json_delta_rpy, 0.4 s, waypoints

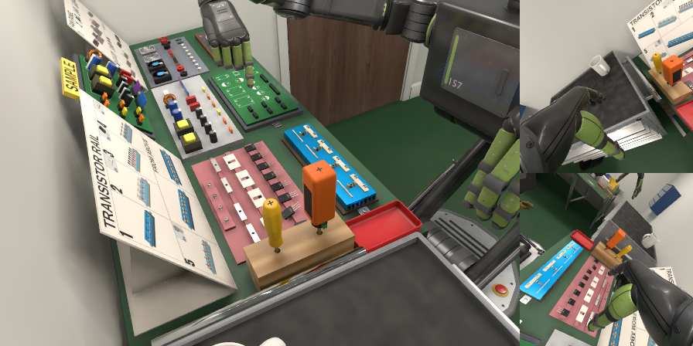R 526 -251 1052, 0 0 -100, 9 100 0, 68, tips 15 -10 124, 15 101 125, 6 44 75, -10 40 67, -21 39 60. L 458 288 1124, 0 0 -100, -100 0 0, 96, tips 15 12 123, 21 -106 124, 4 -106 125, -13 -107 122, -28 -104 102. Base. Camera 814 425 1431, -30 -67 -68, -87 49 -10

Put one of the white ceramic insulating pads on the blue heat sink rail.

{"right": {"position": {"x": 38.2, "y": -11.5, "z": -56.9}, "rotation": {"roll": 0.0, "pitch": 0.1, "yaw": 0.0}, "grip": 0.42, "thumb": {"thumb_x": 0.1, "thumb_y": 19.6, "thumb_z": -7.2}, "index": {"index_x": 0.1, "index_y": -18.3, "index_z": -10.6}, "middle": {"middle_x": 0.0, "middle_y": 0.0, "middle_z": -0.1}, "ring": {"ring_x": 0.0, "ring_y": 0.5, "ring_z": -1.2}, "little": {"little_x": 0.3, "little_y": -0.2, "little_z": 0.2}}, "left": {"position": {"x": 0.4, "y": 0.4, "z": -0.3}}, "base": {"forward": 0.1, "left": -0.2, "turn_left": 0.0}}
